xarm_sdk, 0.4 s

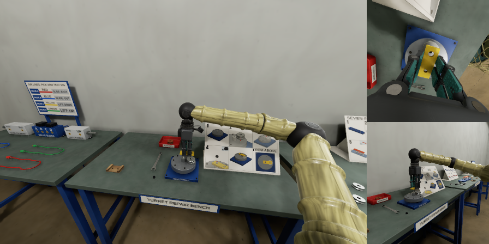R 677 -230 128, 0 0 -100, -90 44 0, 30. Base. Camera 139 -30 533, 88 -29 -37, -32 -95 0
arm.set_servo_cartesian([676.6, -230.5, 127.8, -179.8, -0.1, -115.9])
arm.set_gripper_position(226)
base.move(0.0, 0.0, 0.0)

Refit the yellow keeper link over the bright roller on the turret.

arm.set_servo_cartesian([676.3, -230.6, 121.5, -179.9, 0.5, -116.4])
arm.set_gripper_position(0)
base.move(0.3, 0.0, 0.0)
